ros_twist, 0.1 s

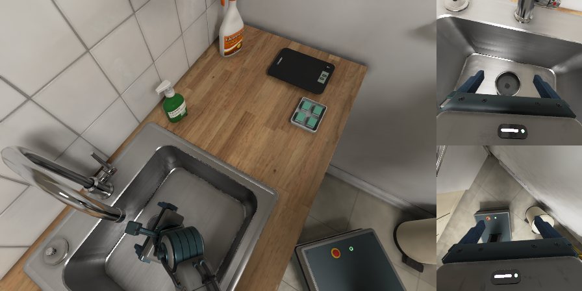R 474 -239 941, 0 0 -100, 0 -100 0, 110. L 460 800 918, 39 51 -77, 79 -61 0, 110. Camera 364 609 1524, 43 -7 -90, -23 -97 -3

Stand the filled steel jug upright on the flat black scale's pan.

right_twist: {linear: {x: 0.000, y: 0.000, z: 0.000}, angular: {x: 0.00, y: 0.00, z: 0.00}}
right_gripper: {position: 0.110}
left_twist: {linear: {x: 0.016, y: 0.022, z: -0.194}, angular: {x: 0.00, y: 0.00, z: 0.00}}
left_gripper: {position: 0.110}
